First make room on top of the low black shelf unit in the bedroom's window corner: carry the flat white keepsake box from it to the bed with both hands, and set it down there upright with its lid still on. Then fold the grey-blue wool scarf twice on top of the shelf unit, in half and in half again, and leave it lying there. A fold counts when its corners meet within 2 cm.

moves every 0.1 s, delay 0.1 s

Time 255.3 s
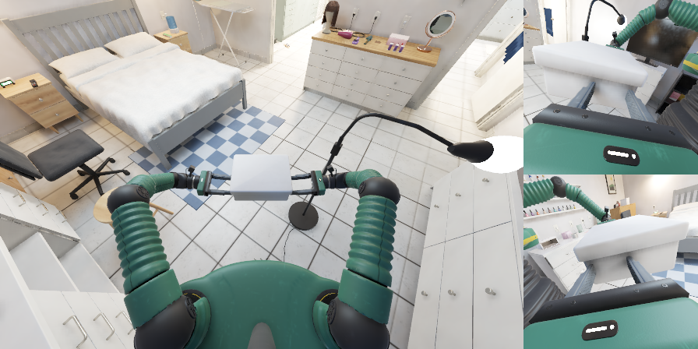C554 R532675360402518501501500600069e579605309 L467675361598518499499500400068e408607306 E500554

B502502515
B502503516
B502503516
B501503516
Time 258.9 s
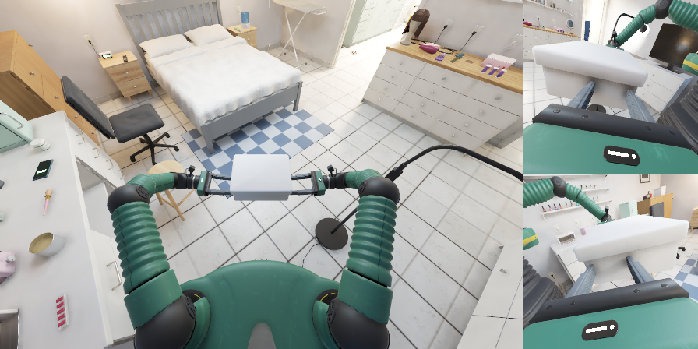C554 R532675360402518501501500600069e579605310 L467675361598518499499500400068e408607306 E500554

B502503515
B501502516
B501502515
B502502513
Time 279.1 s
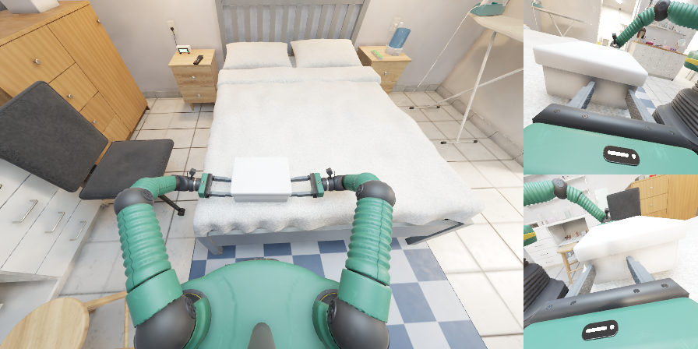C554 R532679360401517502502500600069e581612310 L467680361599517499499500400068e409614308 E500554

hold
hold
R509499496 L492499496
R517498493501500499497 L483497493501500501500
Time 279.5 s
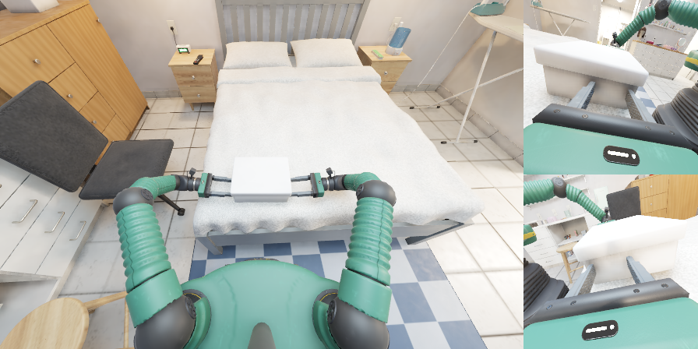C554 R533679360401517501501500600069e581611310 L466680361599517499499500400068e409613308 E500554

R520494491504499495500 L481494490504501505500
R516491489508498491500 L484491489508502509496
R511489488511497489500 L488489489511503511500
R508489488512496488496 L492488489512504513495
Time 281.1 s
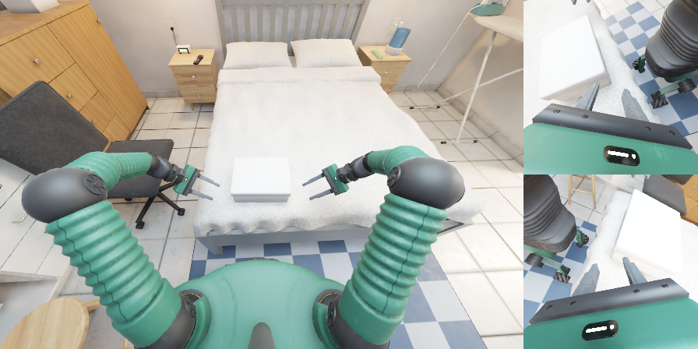C554 R549662344436577501453460579053e566562288 L450662345564577500452540422051e422562286 E500554

R508498494507490486500 L492497493507511513500
R508498493506490487500 L493498493507511513497
R509497493506489487500 L492497493506510514500
R509497493506488487496 L492497493505511514500
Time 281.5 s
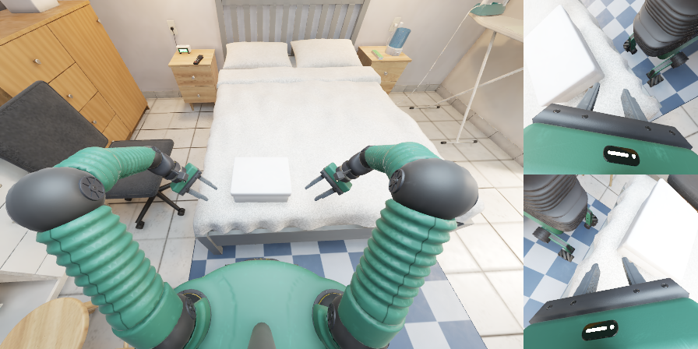C554 R552661341450587501437463568050e562557284 L447661343550587500435537434048e426558282 E500554

R509497493505488486500 L492497493505511513500
R508497494505489486500 L492497493505512513496
R508496494504489487500 L491497493504512514500
R509496493503488487497 L492496493503512514500
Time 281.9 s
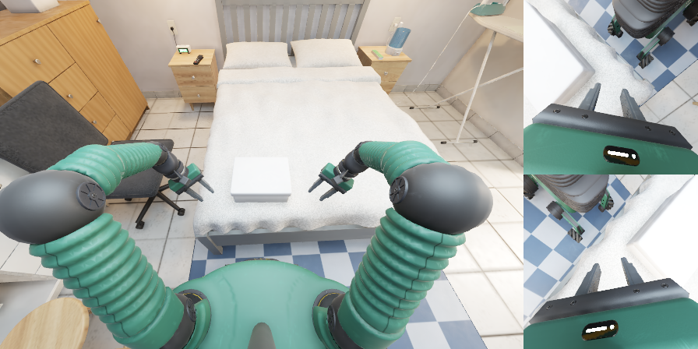C554 R557659339471596501418474551046e556552277 L442659340529596500417525451044e434552276 E500554

R509497493503488486500 L492496493503512513500
R509497493502488486500 L492496493502512513497
R508496493501488487500 L492496493501511513500
R508497494501489488497 L493497494501511512500
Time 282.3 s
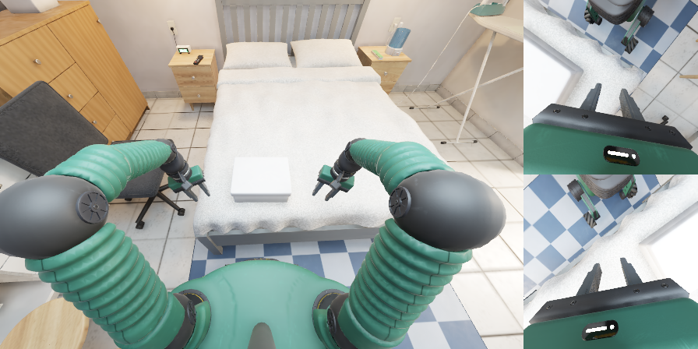C554 R560658336488599500408489536043e552549273 L439658337512599500407512465041e438549272 E500554

R506497496501491491500 L494498495501509510500
R504498496500494494500 L496498496500505507500
L498499498500502503500
L499501499500501501500
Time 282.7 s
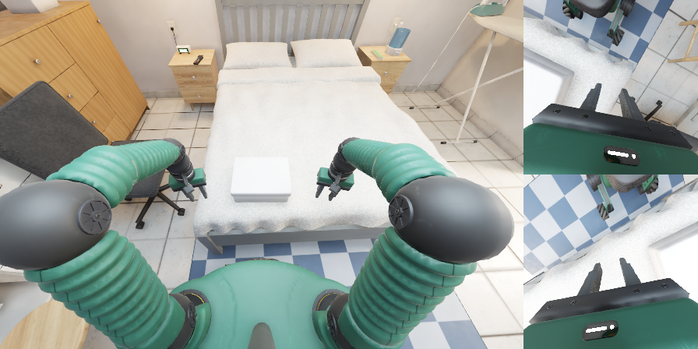C554 R562656335500600500403500525040e550548269 L437656336500600500403500476041e442548269 E500554

R500501499500500499500
hold
hold
hold
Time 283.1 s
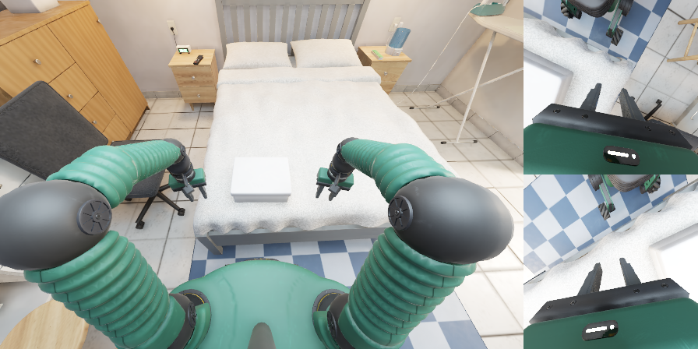C554 R562656335500600500403500525040e550548269 L437656336500600500403500477041e442548270 E500554

R500501500
hold
L500502499
hold
hold
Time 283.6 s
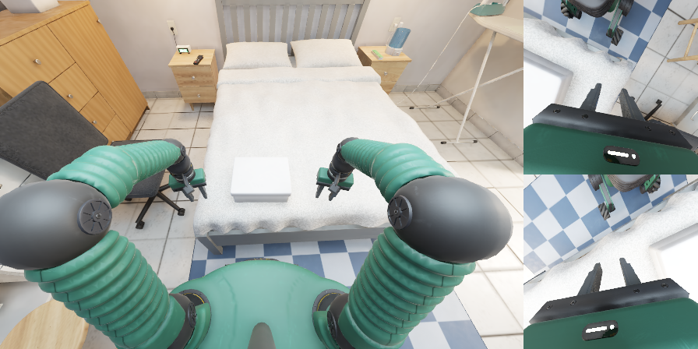C554 R562656335500600500403500525040e550548270 L437657336500600500403500477041e442548270 E500554

L500501500
hold
R500500499 L500500499
R500496499e498495499 L500496499e500495499
R500492499e498490499 L500492499e500490499
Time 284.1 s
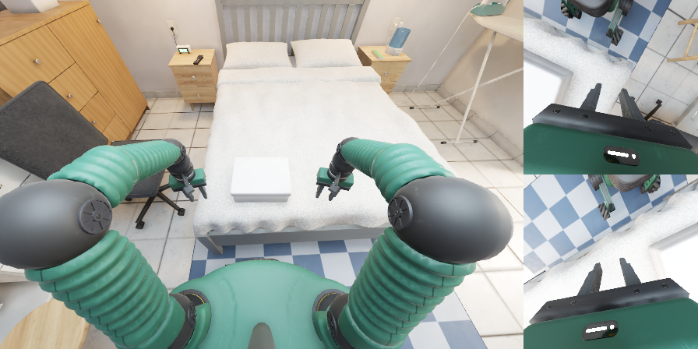C554 R562656335500600500403500525040e549548269 L437657336500600500403500477041e442548270 E500554

R500487499e499485500 L500487499e500485500
R500484499e500482500 L500483499e500482500
R500479499e500479498 L500479499e500479499
R500475499e500478497 L500476499e501478497
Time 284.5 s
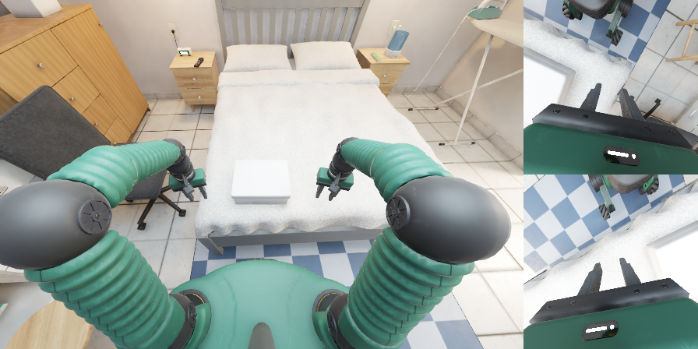C554 R562656335500600500403500525040e549549269 L437657336500600500403500476041e442549270 E500554

R500474499e500478497 L500475499e501478497
R500478499e500479499 L500478500e501479499
R500481500e500479500 L500480500e500479500
R500481500e500479500 L500480499e500479500
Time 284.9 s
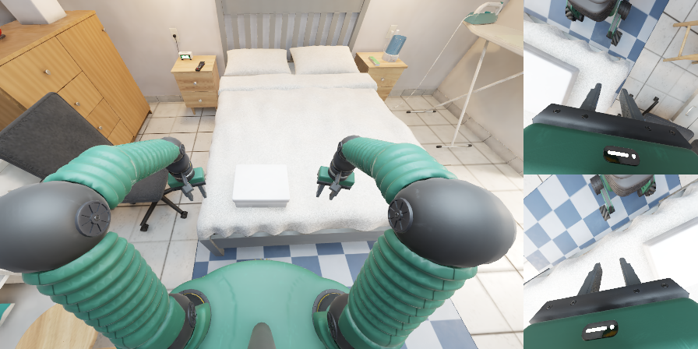C554 R562655335500600500403500525040e549549269 L437655336500600500403500477041e442549269 E500554

R500480499e500479499 L500480499e500479499
R500481499e500479499 L500481499e501479500
R500480499e500479499 L500480499e501479499
R500481499e500479499 L500480499e500479499
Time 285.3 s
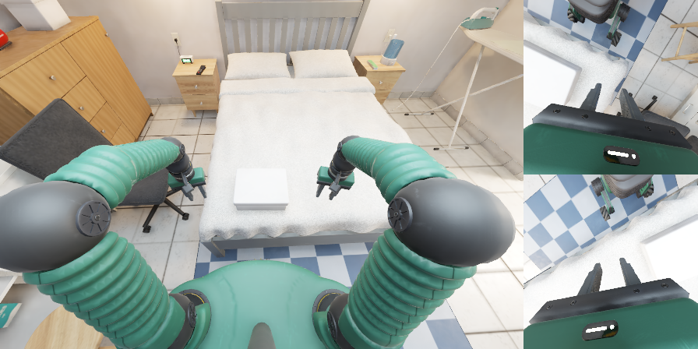C554 R562655335500600500403500525040e549548269 L437655336500600500403500476041e442548269 E500554

R500480499e500479499 L500480499e500479499
R500480499e500479499 L500481499e500479500
R500479499e500479499 L500480499e500479499
R500481499e500479499 L500480499e500479499
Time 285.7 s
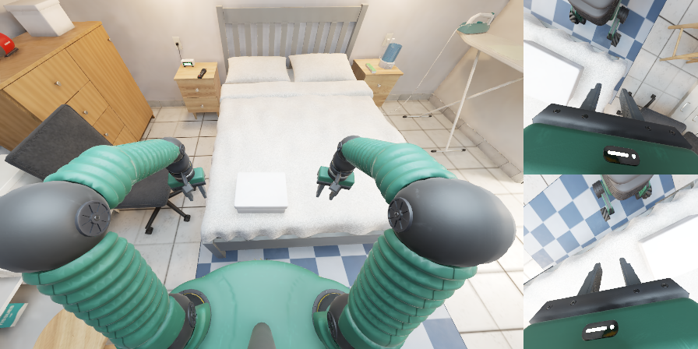C554 R562655335500600500403500525040e549548268 L437655336500600500403500477041e442547269 E500554

R500481499e500479500 L500480499e501479499
R501480499e500479499 L500480499e501479500
R501479499e500479499 L500480499e500479499
R500480499e500479499 L500480499e500479500
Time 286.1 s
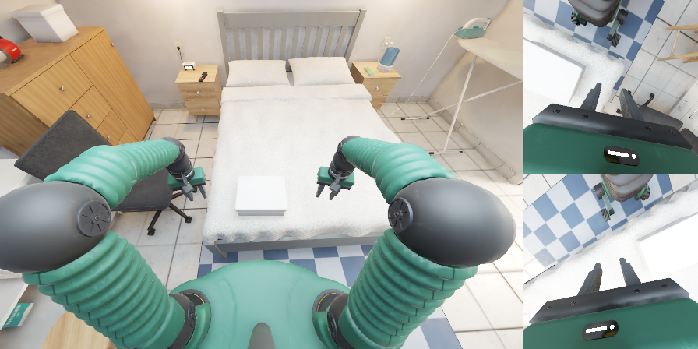C554 R562655334500600500403500525040e549549268 L437655336500600500403500476041e442549269 E500554

R499481499e500479500 L500481499e500479500
R500480499e500479500 L500480499e500479500
R500480499e500479500 L500480499e500479500
R500480500e500479499 L500479499e500479499
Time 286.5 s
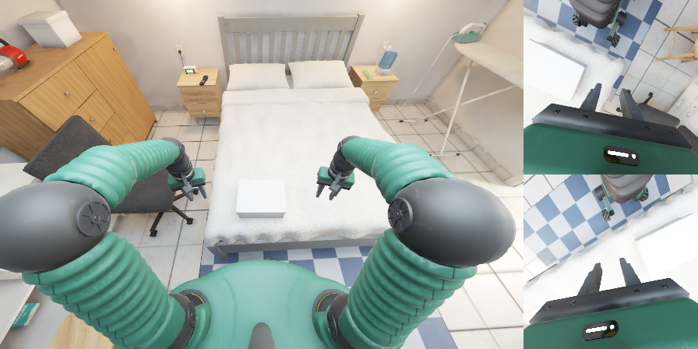C554 R562655334500600500403500525040e549549268 L437655336500600500403500476041e442549269 E500554

R500481499e500479500 L500481499e500479500
R500483499e500479501 L500483499e500479501
R500486499e500480502 L501486499e500480503
R500490499e500486501 L500490500e500486502
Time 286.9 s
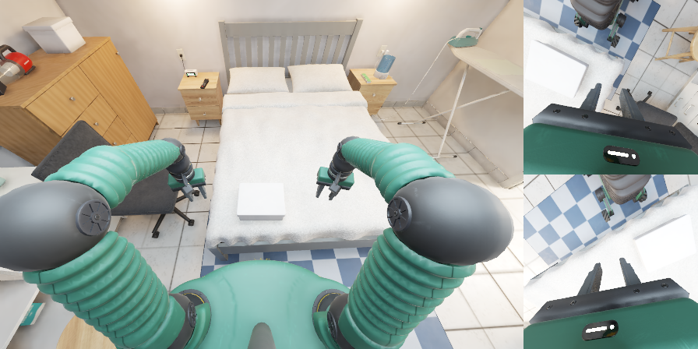C554 R562656335500600500403500525040e549548269 L437657336500600500403500477041e442548270 E500554

R500495499e500493499 L500495499e500493500
hold
hold
L500500499
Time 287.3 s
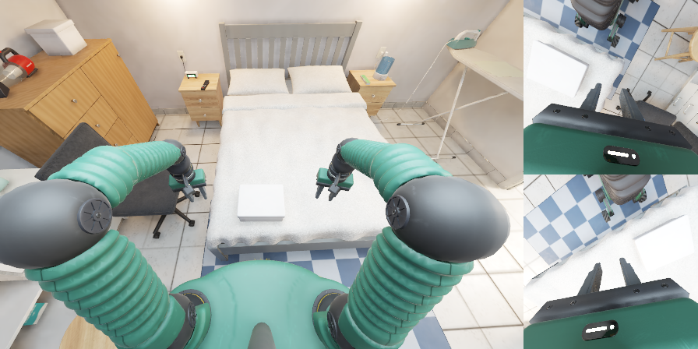C554 R562657335500600500403500525040e549548270 L437657336500600500403500477041e442548270 E500554

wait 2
B497501503
B489504513
B478509526
B467513538
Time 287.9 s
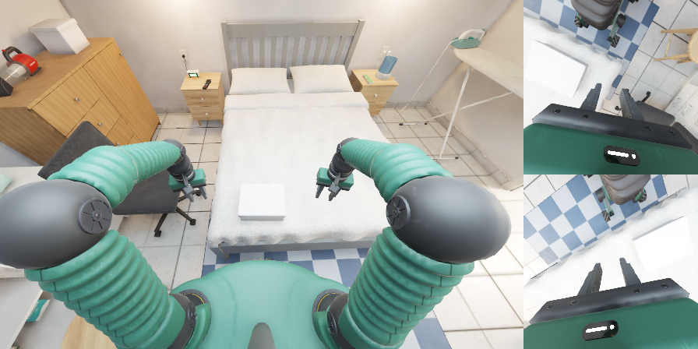C554 R562657334500600500403500525040e548548268 L436657335499600500403499476041e441548268 E500554

B458517548
B450519557
B445520564
B442519568
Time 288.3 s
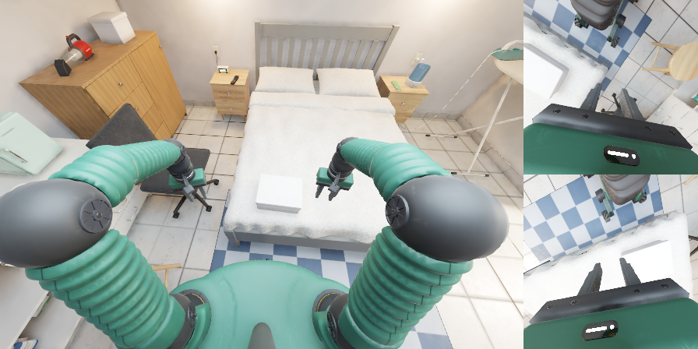C553 R563655337501600501403501525040e550548274 L437656338500600501403500476041e443548275 E500554

B441520568
B444520565
B449519559
B455517551
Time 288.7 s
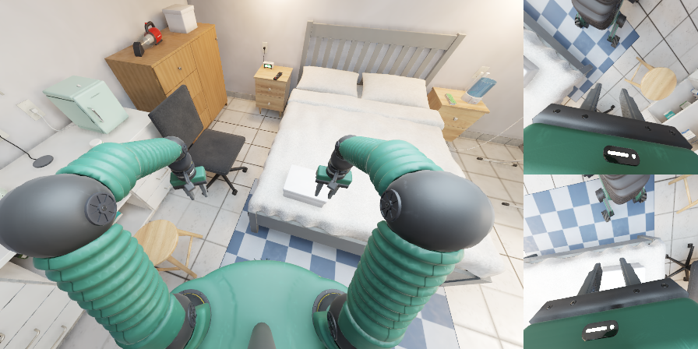C553 R562656339501600500403501525040e549549277 L437657340500600500403500476041e441549277 E500554

B464514541
B475509529
B487505515
B496502507
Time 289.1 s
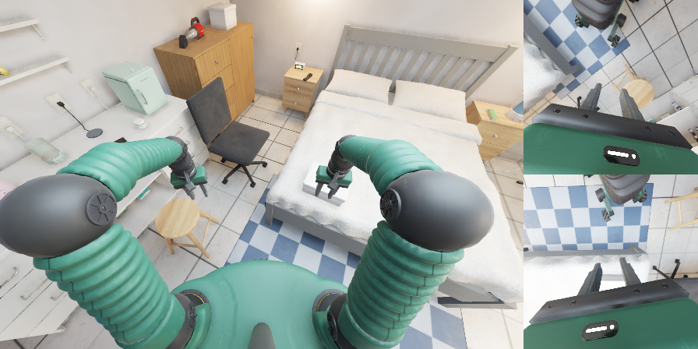C553 R563655340501600500403501525040e551549279 L438656341500600501403500476041e443549279 E500554

R503503504 B500503508
B500506516
B500510526
B499513535
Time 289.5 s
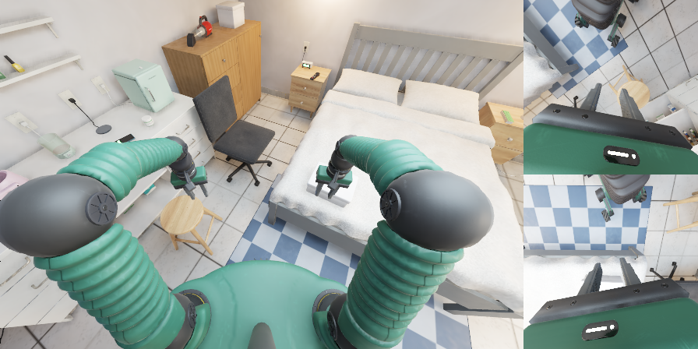C553 R562656339500600500403500525040e548549277 L436656340499600500403499477041e440549277 E500554

B498516543
B497518550
B497520557
B497522563
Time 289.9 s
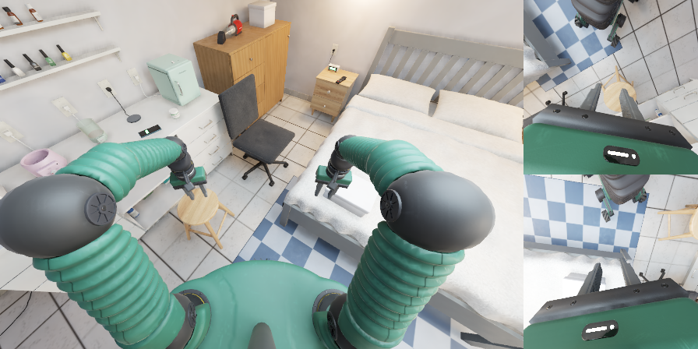C553 R562656339500600500403500525040e546549278 L436656340499600500403500476041e438549276 E500554

B496524569
B495526573
L500500500 B496528577
B495528578
